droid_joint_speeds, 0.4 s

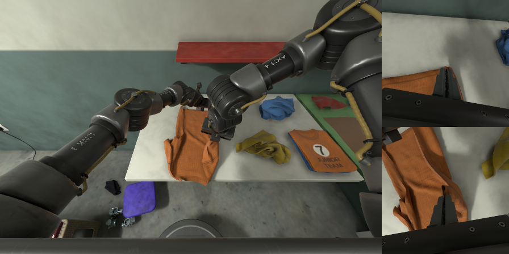R joints 113 8 -118 124 -67 -14 41, 483 -100 929, 38 -2 -93, -29 -95 -10, 3. L joints 82 -9 -111 36 -25 6 -61, 761 -110 860, 49 -53 -69, -52 -81 25, 3. Torso joints 699. Base. Head 0 49. Camera 129 0 1392, 66 0 -75, 0 -100 0

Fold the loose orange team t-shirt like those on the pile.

[-0.17, -0.11, 0.04, -0.26, 0.13, 0.01, 0.13, 1.00, -0.04, 0.00, -0.02, -0.07, 0.05, 0.07, -0.05, 0.99, -0.003, 0.000, 0.000, 0.000, 0.00, 0.00]
